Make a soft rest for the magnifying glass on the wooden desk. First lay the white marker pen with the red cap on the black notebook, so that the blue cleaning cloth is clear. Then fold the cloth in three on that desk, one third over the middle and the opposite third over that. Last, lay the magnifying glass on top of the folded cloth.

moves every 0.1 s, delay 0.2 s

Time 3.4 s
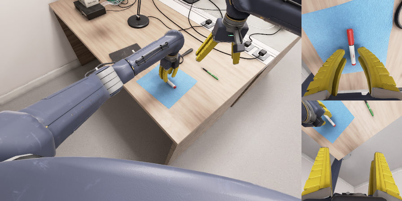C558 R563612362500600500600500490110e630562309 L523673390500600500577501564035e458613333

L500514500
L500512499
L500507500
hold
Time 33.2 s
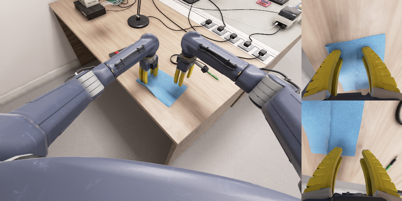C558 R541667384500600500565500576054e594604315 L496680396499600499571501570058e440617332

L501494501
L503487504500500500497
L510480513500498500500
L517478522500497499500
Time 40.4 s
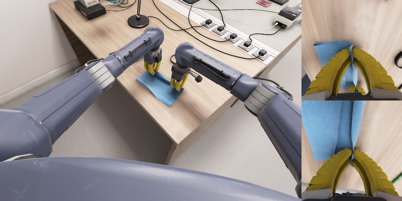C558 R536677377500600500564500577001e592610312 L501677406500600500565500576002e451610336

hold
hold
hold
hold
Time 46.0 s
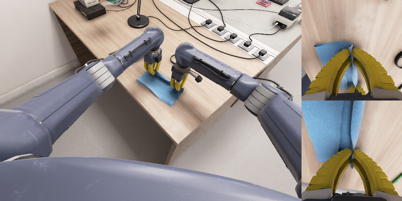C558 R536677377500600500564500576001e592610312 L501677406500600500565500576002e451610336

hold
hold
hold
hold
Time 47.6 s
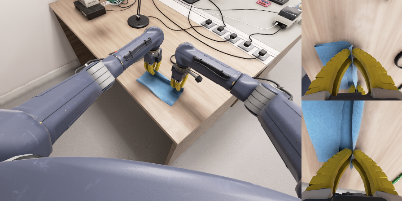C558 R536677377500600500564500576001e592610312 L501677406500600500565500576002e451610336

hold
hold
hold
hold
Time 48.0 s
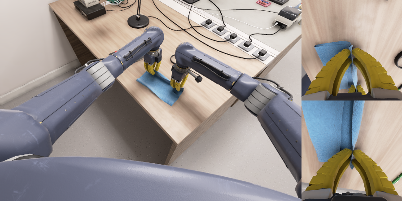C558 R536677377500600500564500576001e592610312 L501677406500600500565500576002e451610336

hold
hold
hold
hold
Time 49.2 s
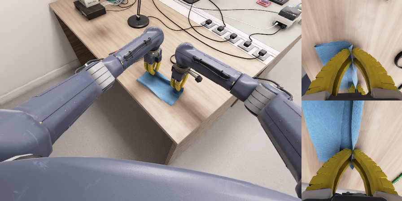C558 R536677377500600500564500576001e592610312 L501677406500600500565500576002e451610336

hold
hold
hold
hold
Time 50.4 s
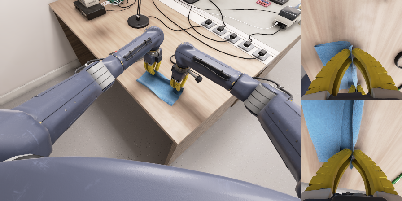C558 R536677377500600500564500576000e592610312 L501677405500600500565500576002e451610336

R485495482 L483491481
R484502481 L482498480
R486508483 L484505481
R489510488 L487508485
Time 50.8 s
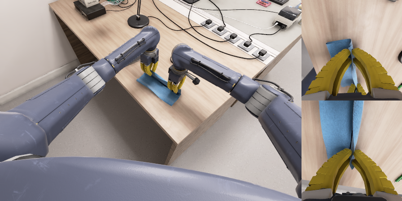C558 R530674371500600501565499576000e593611311 L496672399500600501565499576002e441614334

R492508491 L491506489
L495503495
L499501498499500500500
R500500500
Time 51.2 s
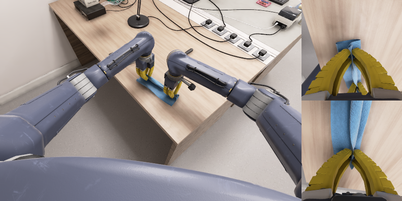C558 R526678366500600500564500576001e592614310 L491675394500600501565499576002e433619330

hold
hold
R502500502501500499500 L501500501
R504501505503500497500 L501500502
R506501508504500496500 L502499503
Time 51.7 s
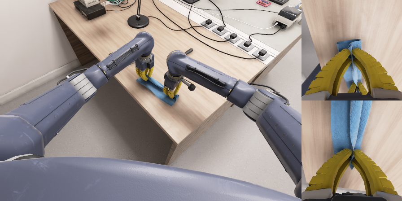C558 R526678366500600500564500576001e592614310 L491675393500600500565500576002e433619330

R506500509505500496500 L503498503
R507500509506500495500 L503498504
R506501509505500495500 L503498504
R505501508504500496500 L503499504
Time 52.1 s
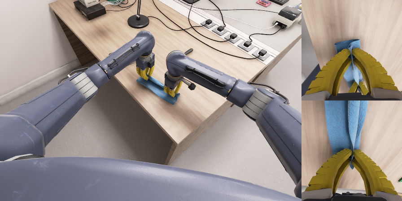C558 R528678369505600506564492576001e592613310 L492675394500600500564500576002e434618331

R505501507504500497500 L503499503
R504501506 L502498502
R503502504
hold
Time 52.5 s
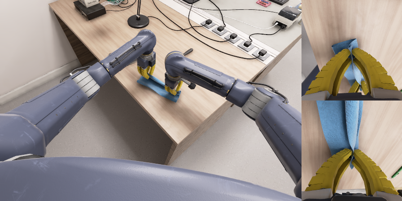C558 R531678372511599513563483575000e591613311 L493674396500600500565500576002e436617332

L500500500
hold
hold
hold
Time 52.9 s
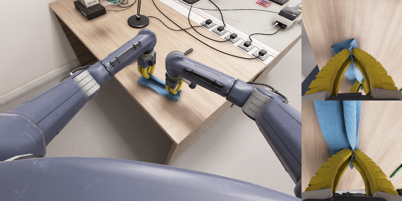C558 R531679373511599513563483575000e591613311 L494674396500600500565500576002e436617332

hold
hold
R500500500
R500498500499499501500 L500500500500499500500
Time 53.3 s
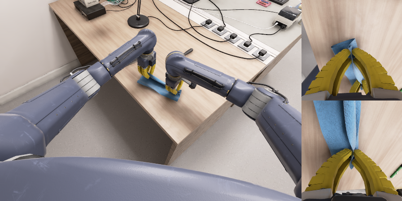C558 R532679373511598513563483575001e591613310 L494674396500600500565500576002e436617332

R500495500498498501500 L500500500500498500500
R500491500497497502500 L500499500500497500500
R500489500496496503500 L500499500500496500500
R501488502495495504500 L500499500500495500500
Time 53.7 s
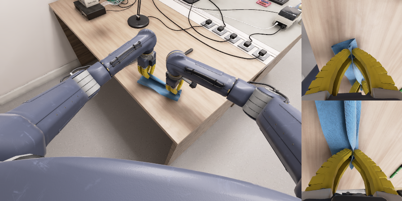C558 R532678373510599512562484577000e592612311 L494674396500600500563500577002e436617332

R501489503495495504500 L500499500500494500500
R502491504495495503500 L500499500500494500500
R503493505495496503500 L500499500500495500500
R503494505496497503500
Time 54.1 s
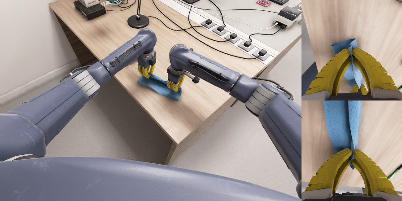C558 R532673374504600506558492581000e593609312 L494673396500600500558500582002e436617332

R502496504498497502500 L500500500500499500500
R501498502499498501500 L500500500500499500500
hold
hold
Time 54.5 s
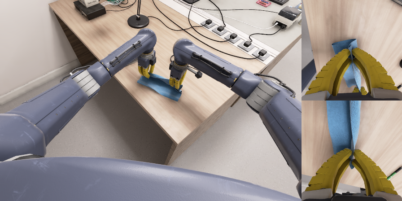C558 R533670376500600501554499584000e593607314 L494673396500600500554500584002e436617332

hold
hold
hold
hold
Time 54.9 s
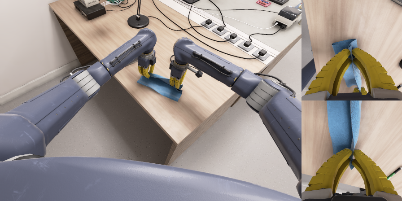C558 R533670376500600500553500585000e593607314 L494673396500600500553500585002e436617332

hold
hold
hold
hold
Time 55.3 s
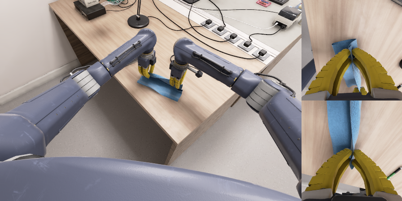C558 R533670376500600500553500585000e593607314 L494673396500600500553500585002e436617332

hold
hold
hold
hold
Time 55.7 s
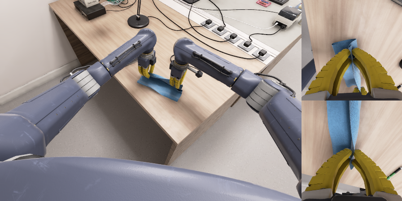C558 R533670376500600500553500585001e593607314 L494673396500600500553500585002e436617332

hold
hold
hold
hold
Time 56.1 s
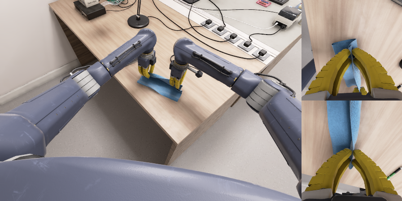C558 R533670376500600500553500585000e593607314 L494673396500600500553500585002e436617332

hold
hold
hold
hold
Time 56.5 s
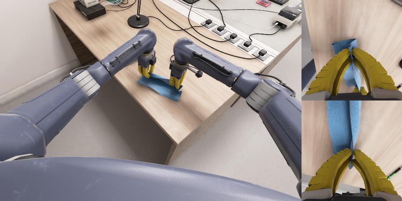C558 R533670376500600500553500585001e593607314 L494673396500600500553500585002e436617332

hold
hold
hold
hold
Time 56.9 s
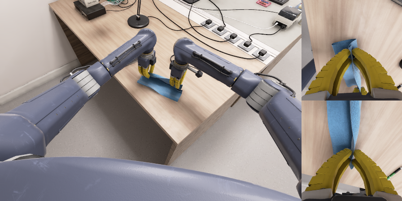C558 R533670376500600500553500585001e593607314 L494673396500600500553500585002e436617332

hold
hold
hold
hold
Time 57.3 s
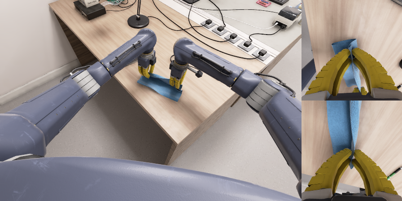C558 R533670376500600500553500585001e593607314 L494673396500600500553500585002e436617332

hold
hold
hold
hold
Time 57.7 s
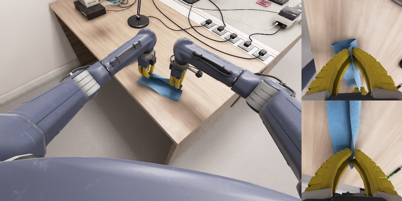C558 R533670376500600500553500585001e593607314 L494673396500600500553500585002e436617332

hold
hold
hold
hold
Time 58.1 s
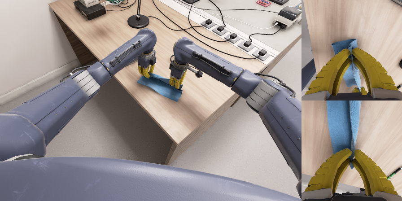C558 R533670376500600500553500585001e593607314 L494673396500600500553500585002e436617332

hold
hold
hold
hold
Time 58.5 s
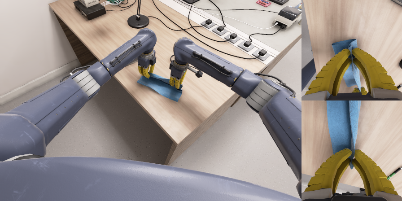C558 R533670376500600500553500585001e593607314 L494673396500600500553500585002e436617332

hold
hold
hold
hold
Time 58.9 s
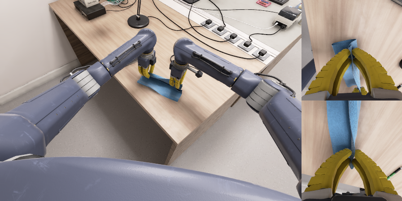C558 R533670376500600500553500585001e593607314 L494673396500600500553500585002e436617332

hold
hold
hold
hold
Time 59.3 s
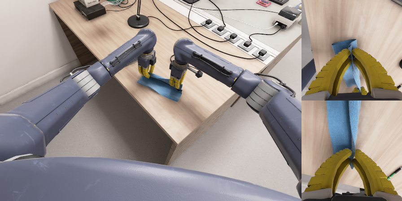C558 R533670376500600500553500585001e593607314 L494673396500600500553500585002e436617332

hold
hold
hold
hold
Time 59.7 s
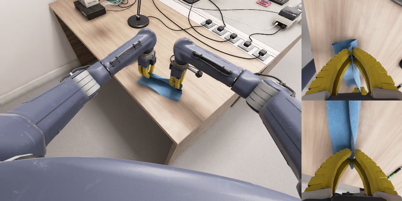C558 R533670376500600500553500585001e593607314 L494673396500600500553500585002e436617332

hold
hold
hold
hold
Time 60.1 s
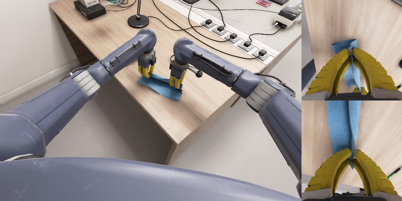C558 R533670376500600500553500585001e593607314 L494673396500600500553500585002e436617332

hold
hold
hold
hold
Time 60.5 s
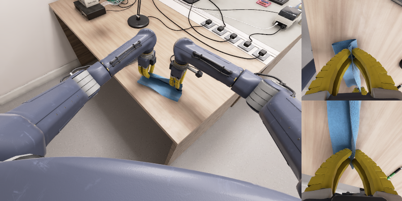C558 R533670376500600500553500585001e593607314 L494673396500600500553500585002e436617332

hold
hold
hold
hold
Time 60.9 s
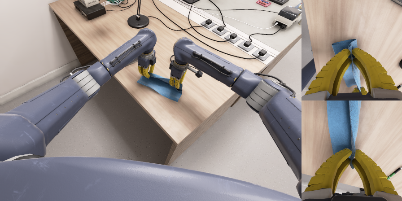C558 R533670376500600500553500585001e593607314 L494673396500600500553500585002e436617332

hold
hold
hold
hold
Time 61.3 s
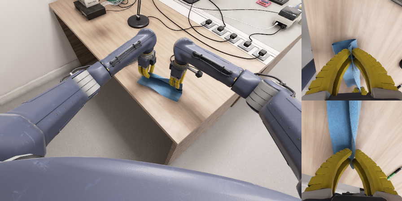C558 R533670376500600500553500585001e593607314 L494673396500600500553500585002e436617332

hold
hold
hold
hold
